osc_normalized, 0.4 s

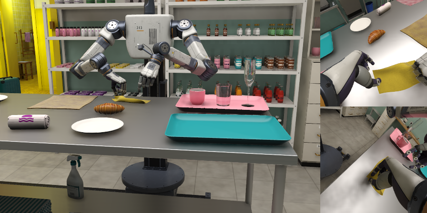R 435 -98 918, 0 0 -100, -17 99 0, 0, tips 15 36 124, 16 58 125, 7 44 71, -10 40 63, -21 39 57. L 531 51 986, -18 -32 -93, -98 14 14, 32, tips 15 -14 124, 15 -79 125, 6 -44 74, -10 -40 66, -22 -39 60. Base. Camera 2134 417 1288, -96 -16 -24, -17 99 -1

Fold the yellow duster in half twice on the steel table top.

[0.001, 0.001, 0.006, 0.000, 0.000, 0.000, 0.80, 0.005, -0.039, 0.004, -0.005, 0.048, 0.007, 0.000, -0.001, 0.019, 0.001, 0.002, 0.017, -0.003, -0.001, 0.013, 0.000, 0.000, 0.000, 0.000, 0.000, 0.000, 0.32, 0.000, 0.000, 0.000, 0.000, 0.000, 0.000, 0.000, 0.000, 0.000, 0.000, 0.000, 0.000, 0.000, 0.000, 0.000, 0.000, 0.000, 0.000]
